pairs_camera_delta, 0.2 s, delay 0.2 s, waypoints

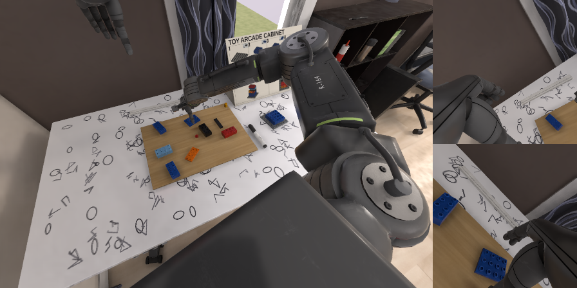R -120 -128 686, 0 58 81, -47 -72 51, 81, tips 12 -8 104, 20 86 105, 5 87 105, -9 34 56, -18 33 51. L -211 -232 359, 0 58 81, 55 68 -48, 81, tips 13 10 103, 18 -89 104, 3 -90 105, -11 -90 102, -24 -88 86. Base. Head -33 55. Camera 1280, 0 -58 -82

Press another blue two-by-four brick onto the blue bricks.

R: position x=-100 y=+8 z=-6 rotation rx=+0.4 ry=-6.0 rz=-8.5 grip=-1 thumb thumb_x=+0 thumb_y=+0 thumb_z=+0 index index_x=+0 index_y=+0 index_z=+0 middle middle_x=+0 middle_y=+0 middle_z=+0 ring ring_x=+0 ring_y=+0 ring_z=+0 little little_x=+0 little_y=+0 little_z=+0 | L: position x=+1 y=+0 z=+0 rotation rx=+0.1 ry=+0.0 rz=+0.0
